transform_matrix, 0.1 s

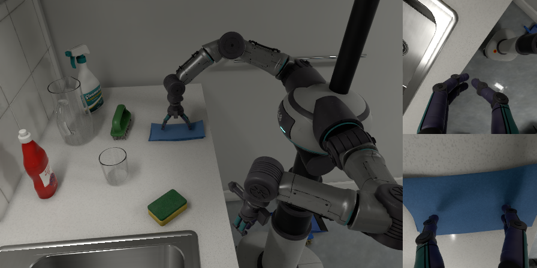R 425 -207 29, 0 0 -100, -100 2 0, 83, tips 0 -49 96, 8 48 97, -8 48 97. L 291 307 133, 8 -10 -99, -86 -50 -2, 3, tips 0 8 96, 8 -7 96, -8 -7 97. Camera 431 700 715, -8 -78 -62, -99 10 1
right matrix: -0.017 -1.000 0.001 0.425 -1.000 0.017 0.000 -0.207 0.000 -0.001 -1.000 0.029; gripper: 0.083; thumb: 0.000 -0.049 0.096; index: 0.008 0.048 0.097; middle: -0.008 0.048 0.097
left matrix: 0.497 -0.864 0.083 0.291 -0.858 -0.504 -0.102 0.307 0.130 -0.020 -0.991 0.133; gripper: 0.003; thumb: 0.000 0.008 0.096; index: 0.008 -0.007 0.096; middle: -0.008 -0.007 0.097

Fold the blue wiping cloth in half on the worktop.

right matrix: -0.017 -1.000 0.002 0.425 -1.000 0.017 0.000 -0.206 0.000 -0.002 -1.000 0.045; index: 0.008 0.049 0.097
left matrix: 0.510 -0.860 0.020 0.280 -0.859 -0.511 -0.034 0.356 0.039 0.000 -0.999 0.133; middle: -0.008 -0.006 0.097
